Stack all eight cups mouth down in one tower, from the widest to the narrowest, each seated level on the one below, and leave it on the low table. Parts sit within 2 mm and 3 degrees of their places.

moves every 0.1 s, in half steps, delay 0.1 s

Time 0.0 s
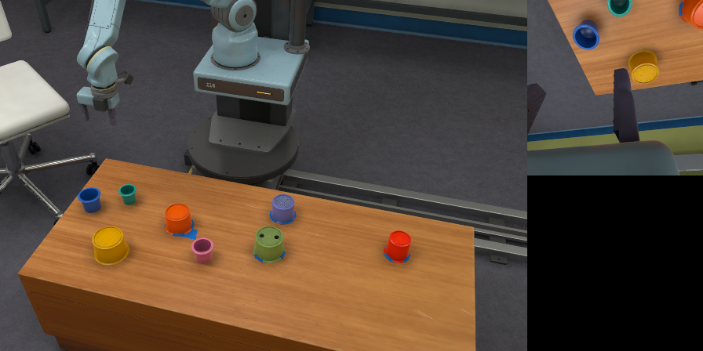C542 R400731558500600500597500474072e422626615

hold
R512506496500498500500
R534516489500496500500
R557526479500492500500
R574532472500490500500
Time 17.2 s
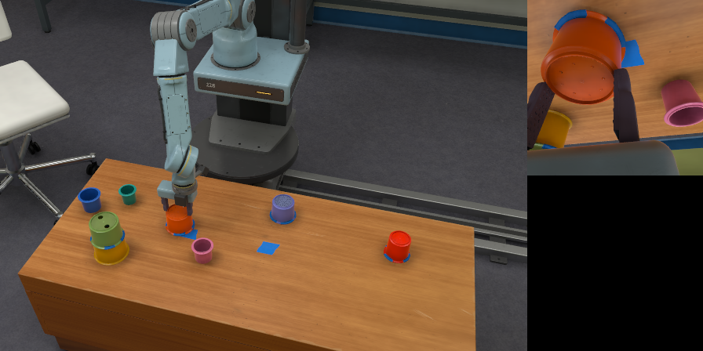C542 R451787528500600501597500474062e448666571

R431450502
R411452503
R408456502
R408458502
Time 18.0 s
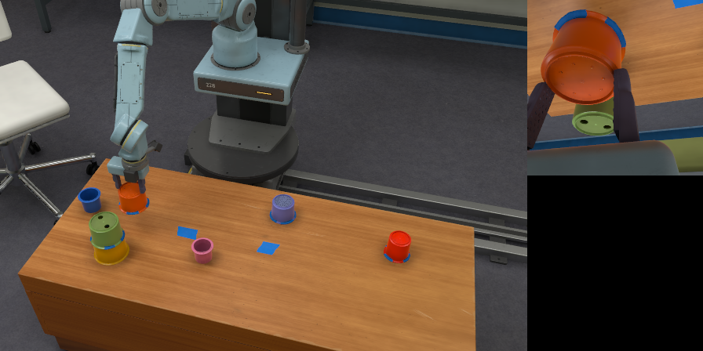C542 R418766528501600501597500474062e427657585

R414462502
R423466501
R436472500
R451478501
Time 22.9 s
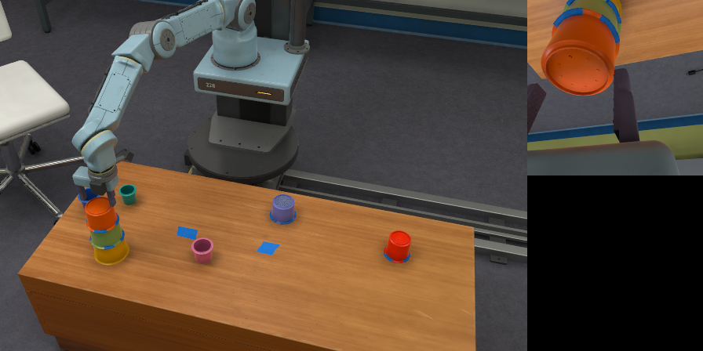C542 R408753502501600500596499473072e432675575

R589518525496532494500
R597524527495544492500
R600528529493552489500
R600528531494558487500
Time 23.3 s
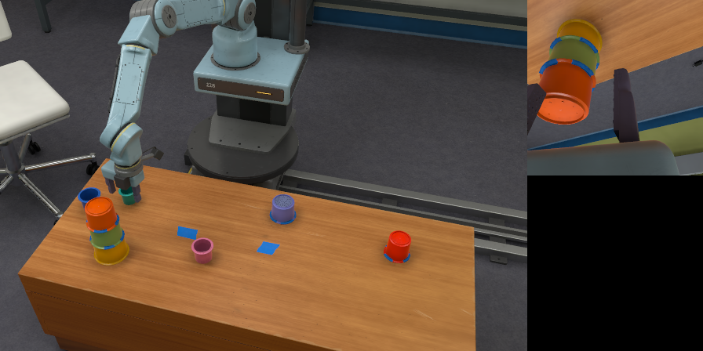C542 R426756507504600496587494451072e435661578

R600528529495562483500
R597526527496564482500
R597526527499566480500
R594526528499566480500
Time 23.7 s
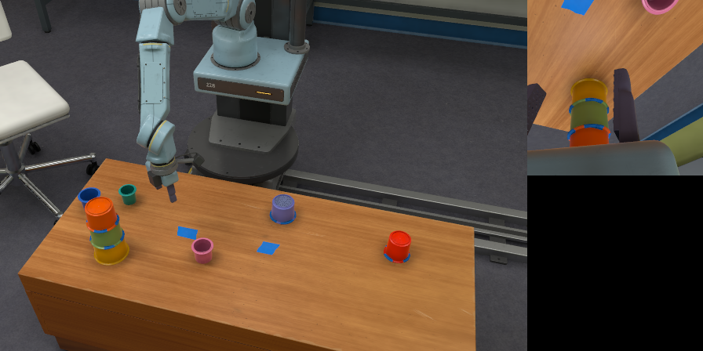C542 R448762514512599488555484418072e442653578

R596528529499566478500
R595526527502566477500
R595526527503564475500
R597526527505562474500
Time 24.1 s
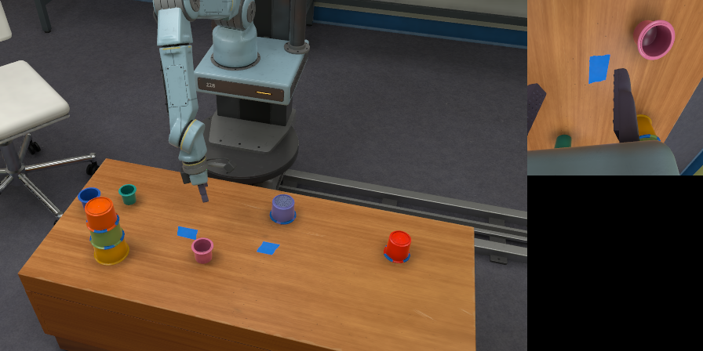C542 R468768520520596480504479402072e452650576

R597526527505560474500
R600528529505556474500
R598528530505552474500
R594526528506544477500
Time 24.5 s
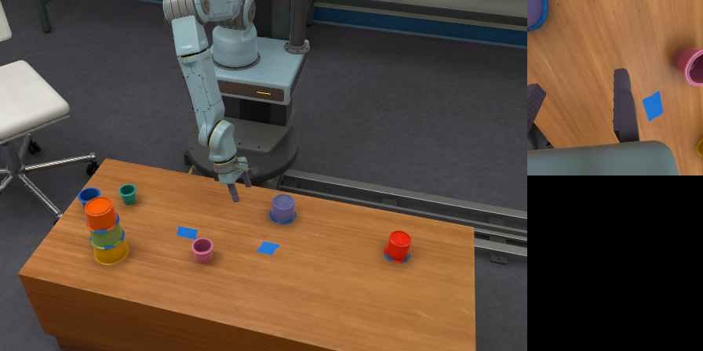C542 R490774526527593473457487411072e457653573

R586524528505536481500
R575520522503526486500e514532484
R558516517503516491500e520524486
R544512514502508494500
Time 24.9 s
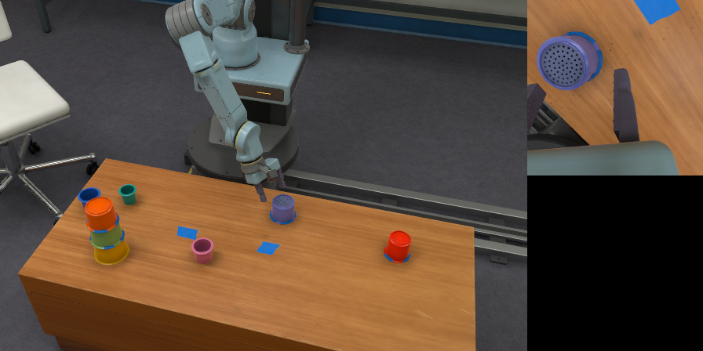C542 R508779532531590468432498427072e459661569

R525508507
hold
R502500501
hold
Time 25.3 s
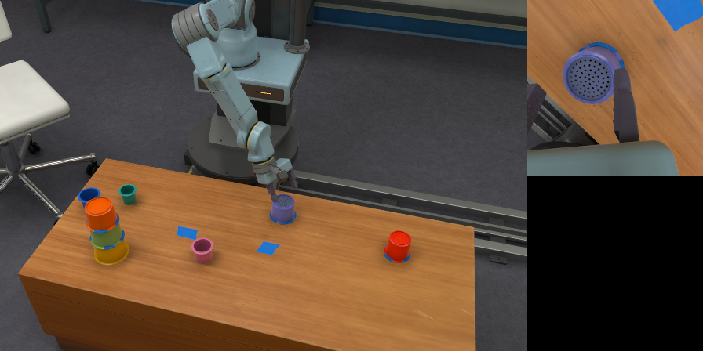C542 R515781534532589468429500429072e462663567

hold
R495510502
R490524509
R488534510
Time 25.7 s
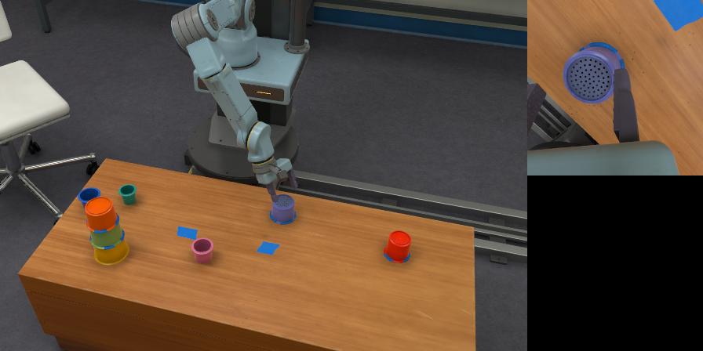C542 R515781534532589468429500429072e461664567

R490534509
R497536503
R503536497
R507530492
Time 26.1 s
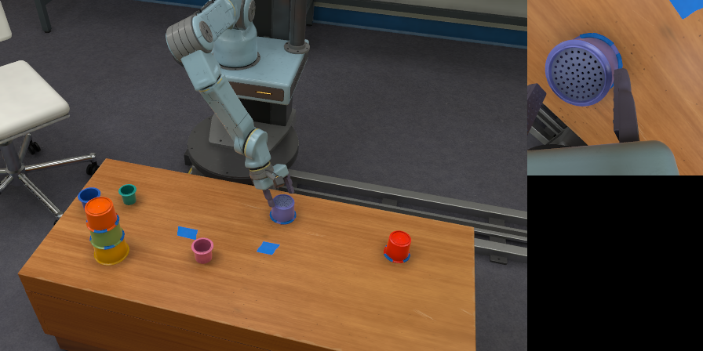C542 R513789536532589468429500429072e458672566

R507522492500502500500
R505514498
hold
R500500500
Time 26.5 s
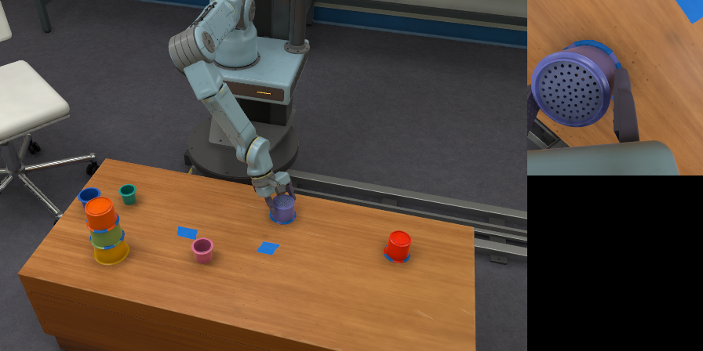C542 R514794535532589468429500430072e459677565

R500500500500500500492
hold
hold
hold
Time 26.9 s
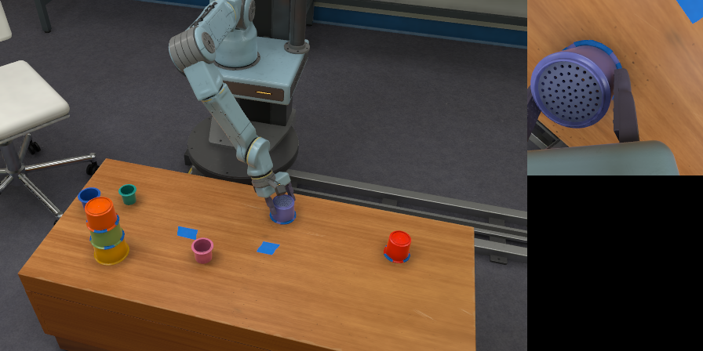C542 R514794535532589468429500430066e459677565

hold
hold
R498476499
R491452497
R461444490
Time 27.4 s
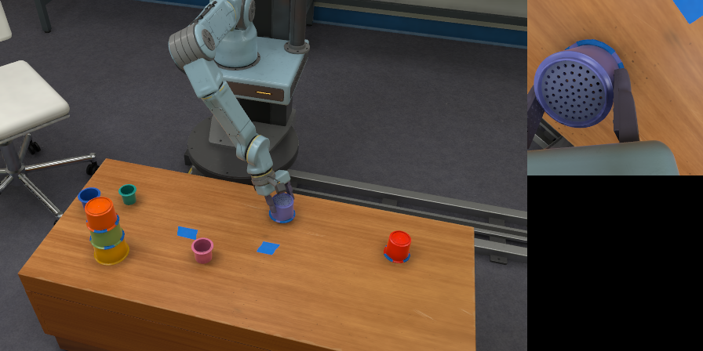C542 R514791535532589468429500430065e459675565

R429452484502502501500
R410456479500506500500
R408460479500506500500
R406462478500506500500
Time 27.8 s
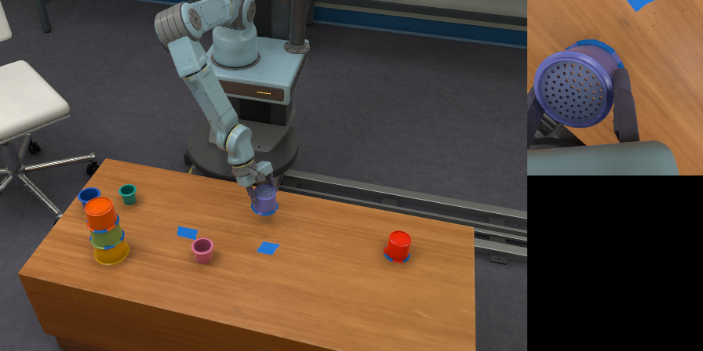C542 R498780531531589467427500432065e451664570

R406462478500508500500
R401462478500508500500
R404462477500508500500
R406464478500508500500
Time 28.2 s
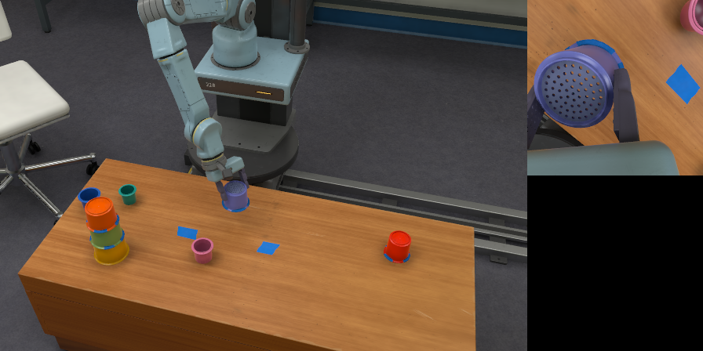C542 R477772526529589465423500436065e440656577

R406462478500508500500
R404460477500510500500
R404462477500510500500
R406462478500508500500
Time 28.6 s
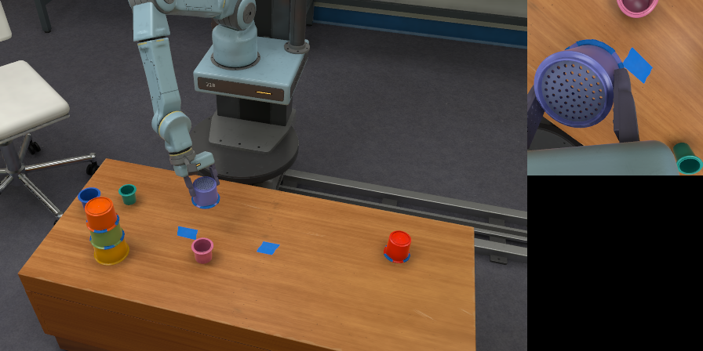C542 R456763521527589464419500441065e434650584

R406462478500508500500e476490523
R406462478500508500500e475494521
R403462479500508500500
R406462478499508502500
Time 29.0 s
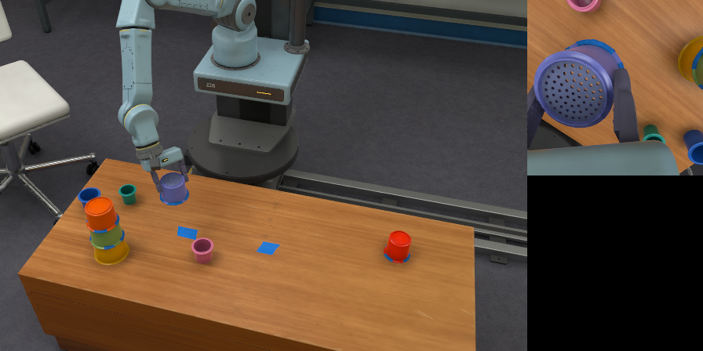C542 R435755516525589462416501446065e429647589

R410466479499506502500
R422468480498504499500
R433474484500504500500
R451480488
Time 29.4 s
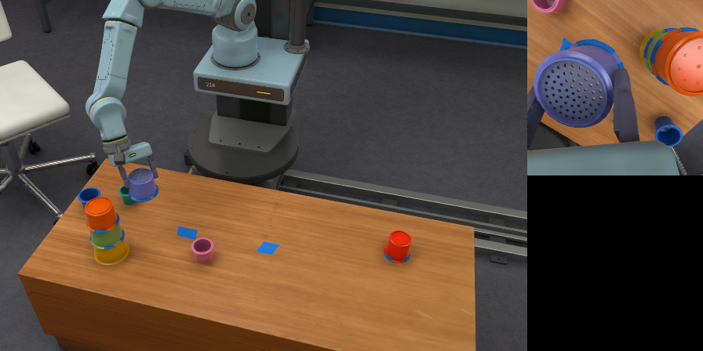C542 R417747512523589461414500449065e425648591

R465486491
R478492496
hold
hold
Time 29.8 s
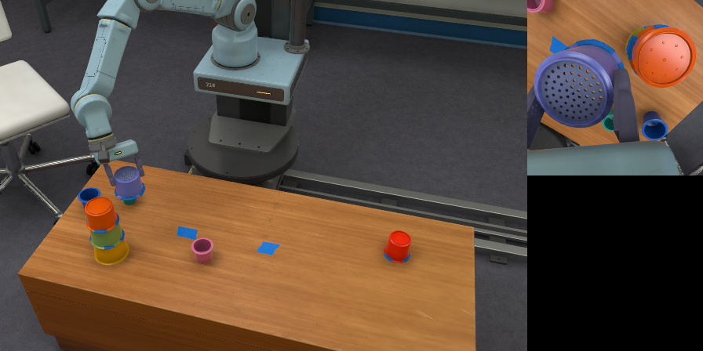C542 R410745510523589461413500450065e424650591

hold
hold
R479500488497500501500
R456502475497500503500
R442504468497500507500
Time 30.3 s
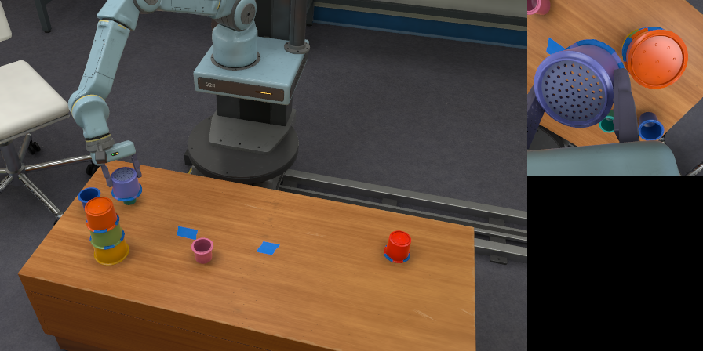C542 R407745508522589460413499450065e423651591

R442504466495500509500
R451504471495500509500
R461504479495500507500
R476502485495500507500
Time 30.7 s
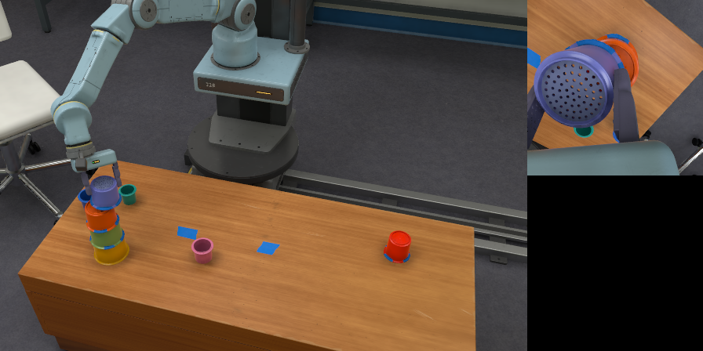C542 R396746502517589457414492450065e421660587

R484504492
R491502495
R495504496
R495506496504500495500
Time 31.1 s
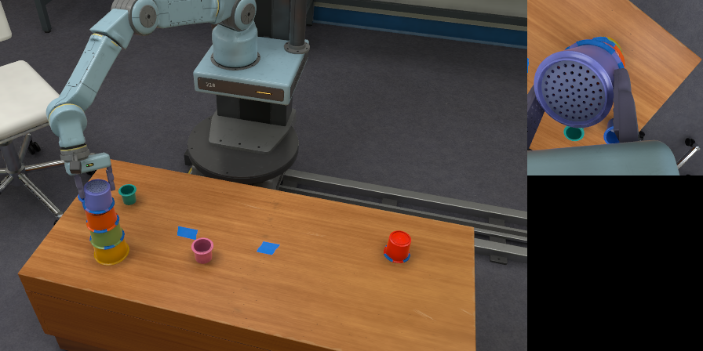C542 R393747500515589456414490450065e421664586

R495508496506500489500
R496508499507500488500
R496506499507500488500
R499504497
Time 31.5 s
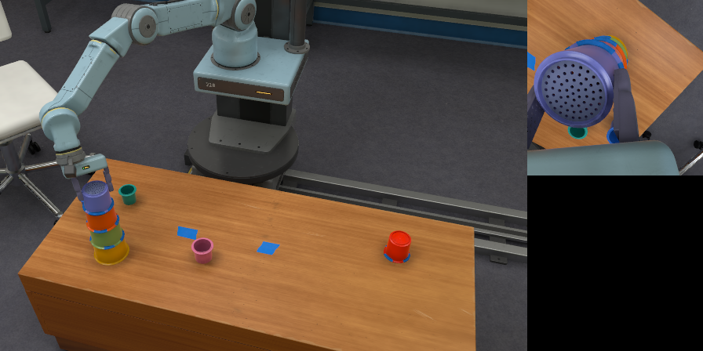C542 R392748499521589460414498450065e420670585

R500504500
hold
hold
hold
R503500499
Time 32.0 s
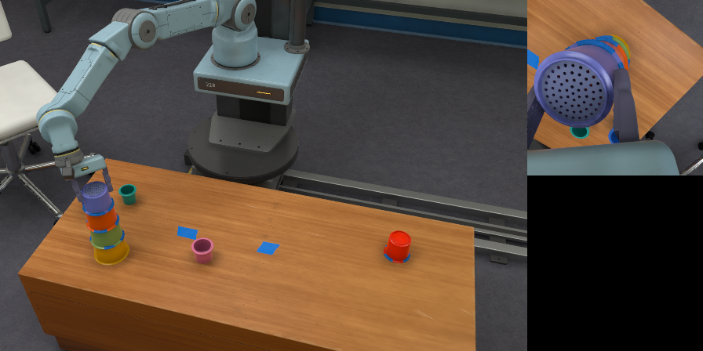C542 R392748499523589461413500450065e420673584

hold
R503500499501500498500
hold
hold
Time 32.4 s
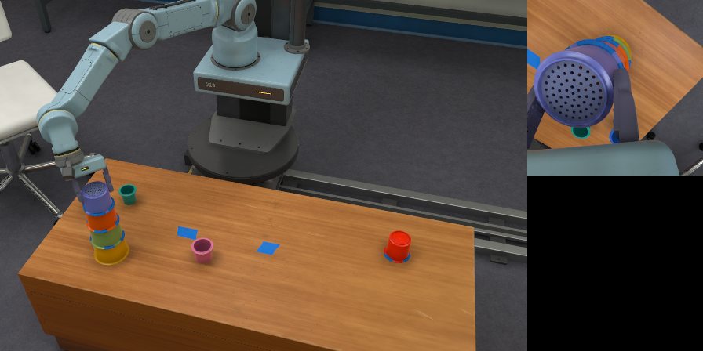C542 R392748499524589461413501450065e420673584

R500502500
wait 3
R500502500500500500507
hold
hold
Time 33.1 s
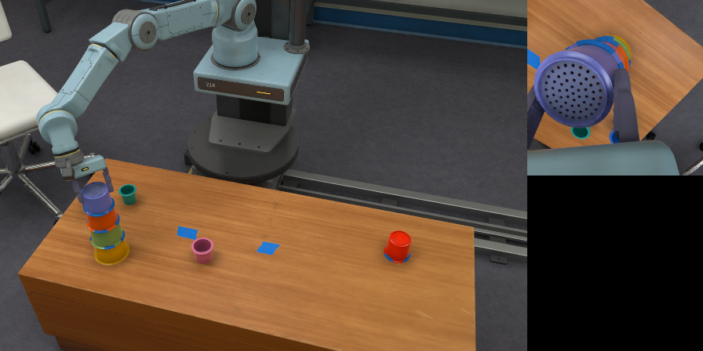C542 R392749499524589461413501450065e420673584

R500500500
hold
hold
hold
hold
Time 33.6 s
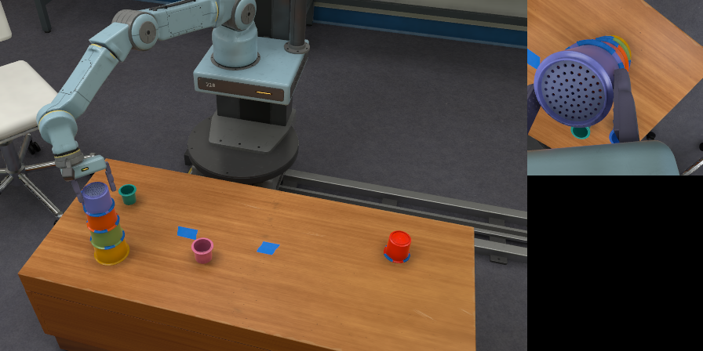C542 R392749499524589461413501450072e420673584

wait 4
R496500499
R494496500
R490478509
R493454519
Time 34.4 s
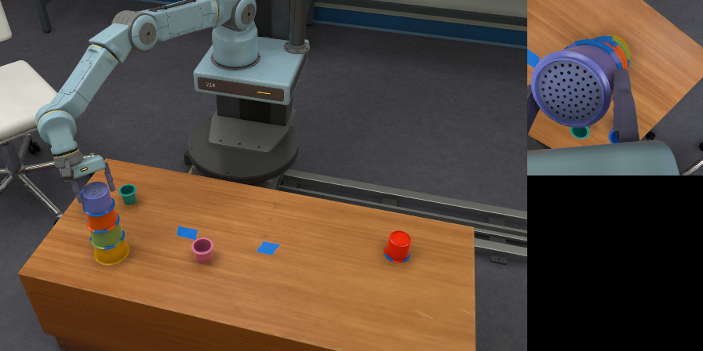C542 R391749499524589461414501450072e419674584

R524450522
R561460519e518412521
R590478510e529422513
R603494504e540438502
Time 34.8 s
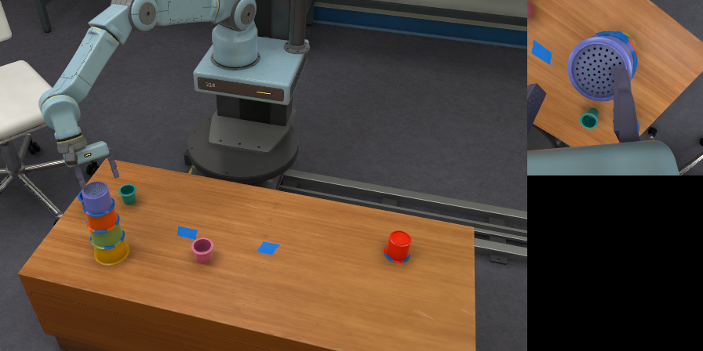C542 R397740503524589461413501450072e421660588

R610504498e545452493
R610508498e546460491
R607512499e547468490
R607516499e547474488
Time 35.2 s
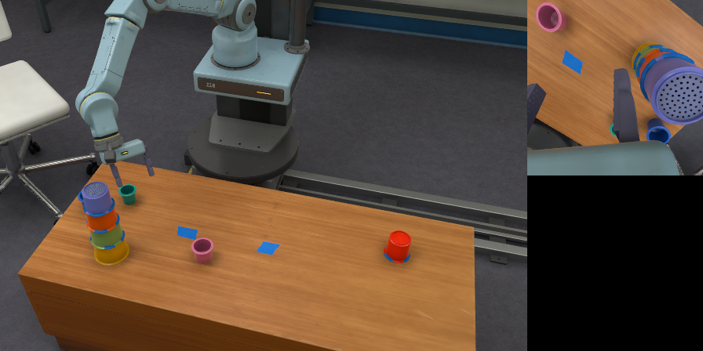C542 R420740503523589461413501450072e430648587

R609518500e549480484
R606522501e549486482
R607524499e550492480
R605524498e551496478
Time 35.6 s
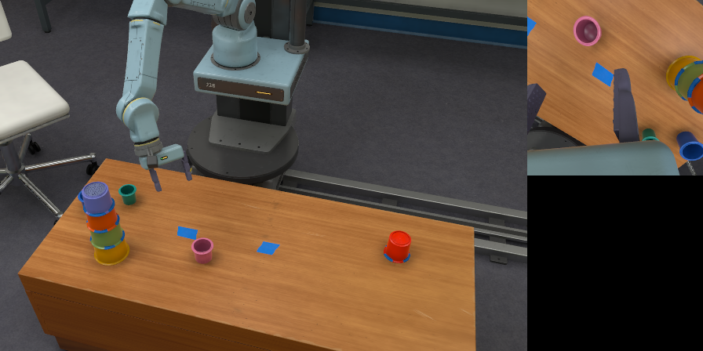C542 R444744503523589461413501450072e441643584

R607524499500500500500e555498478
R606524501e560502477
R607524499e561504478
R607524499
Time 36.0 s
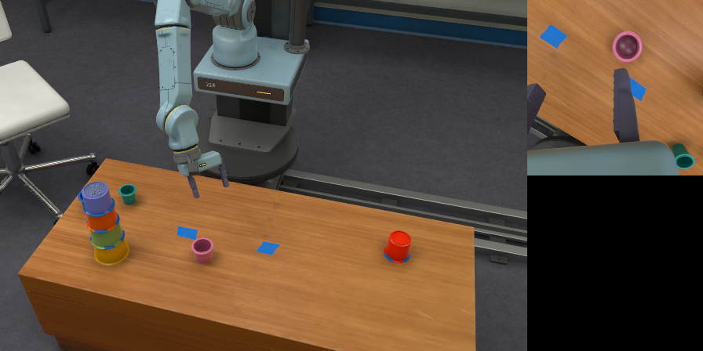C542 R467749503523589461413501450072e453643579

R604524500
R604524500
R607524499
R607524499
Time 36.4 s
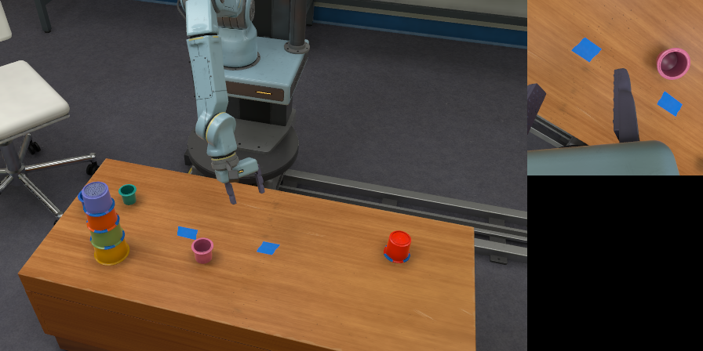C542 R490754503523589461413501450072e468645574

R607524499
R607524499
R607524499
R607524499
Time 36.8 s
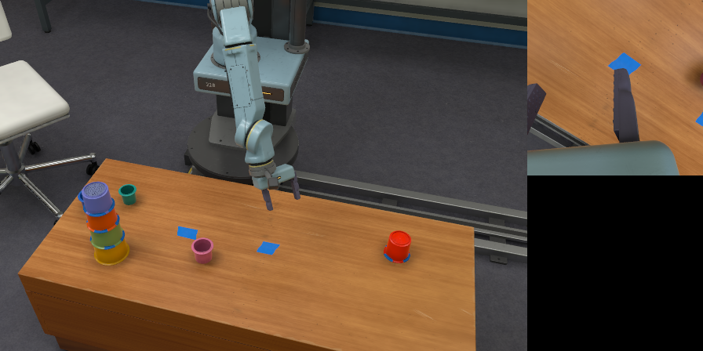C542 R514760503523589461413501450072e487649571

R607522499
R604522500
R607524499
R609526500
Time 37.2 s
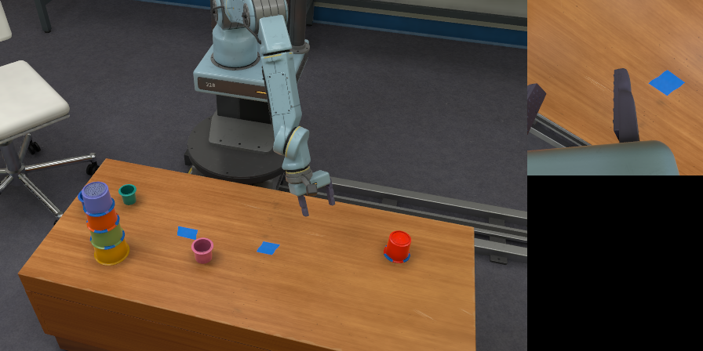C542 R537765503523589461413501450072e508656572

R607524499e592548523
R601522499e585552525
R590520499e574550525
R577516501e561544525
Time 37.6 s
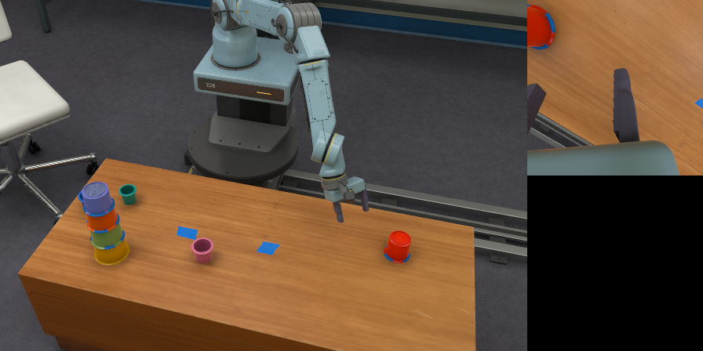C542 R560770503523589461413501450072e529667577

R558512500e542536518
R544510501
R522506499
hold
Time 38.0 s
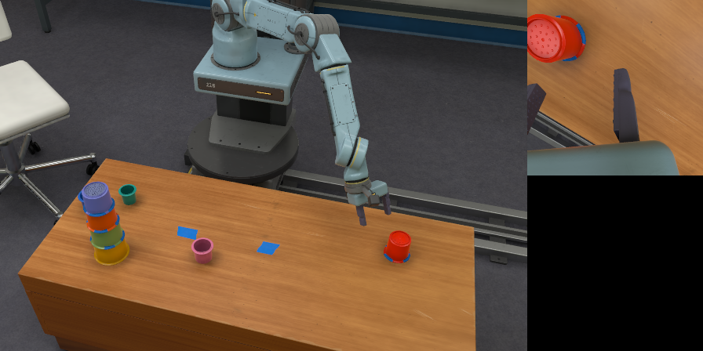C542 R574773503523589461413500450072e539675582

hold
hold
B500501500
B500510500
B500524500
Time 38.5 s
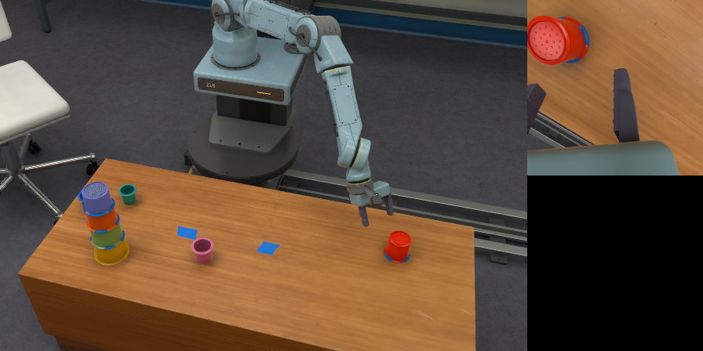C542 R575774503523589461413500450072e540676582

B500537500
B500542499
B500536499
B501523500
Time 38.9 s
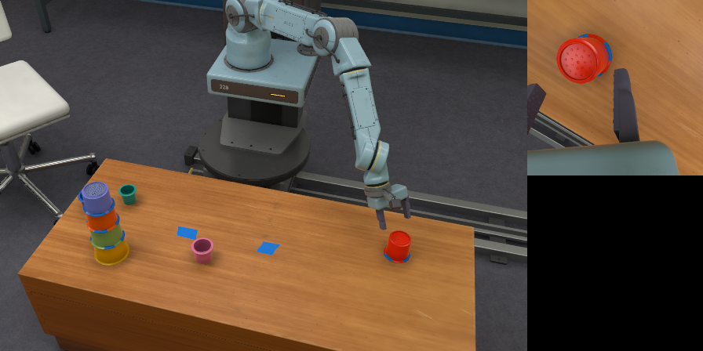C542 R588774500523589461413500450072e553675578

R500498500
hold
hold
hold
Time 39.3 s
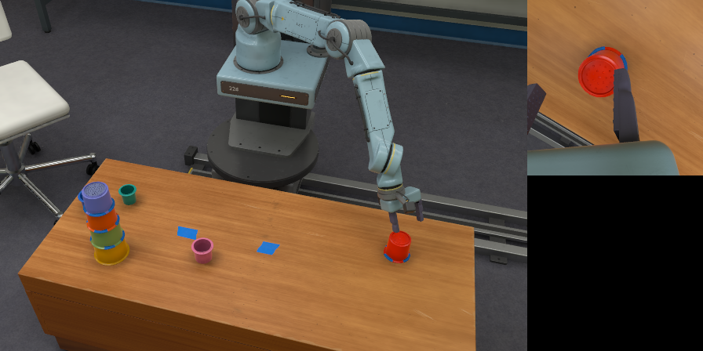C542 R594773498523589461413500450072e559676576

hold
hold
R496516505
R494532511
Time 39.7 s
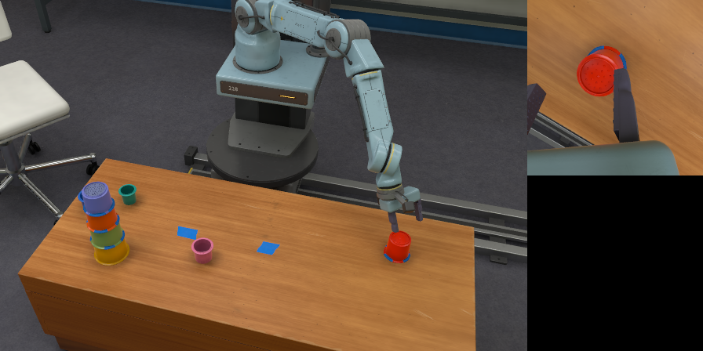C542 R593774498523589461413500450072e559676576

R491538512
R493538512
R494538511
R495540509
